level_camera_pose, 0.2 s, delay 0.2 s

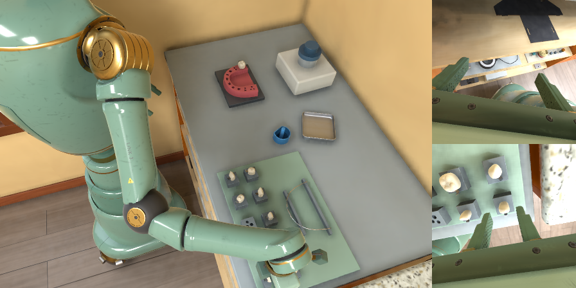R 131 826 175, 0 100 0, 30 0 -95, 40. L -253 983 859, 73 65 -19, -16 -11 -98, 110. Base. Camera 1787, 0 83 56, 100 1 0
R533707294500600500530500405040 L437746465573565481484489402110 B500500500

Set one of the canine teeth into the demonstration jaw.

R533713294500600500529500404027
